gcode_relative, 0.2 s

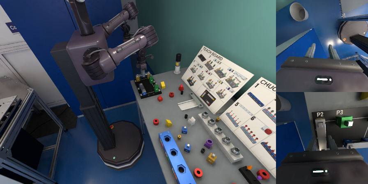R 366 134 70, 0 0 -100, 2 -100 0, 40. L 322 534 142, -1 0 -100, -43 -90 0, 46. Base. Camera 180 -795 707, 10 74 -66, 97 -22 -11

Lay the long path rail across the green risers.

T1 G91 G1 X-0.7 Y0.2 Z7.1
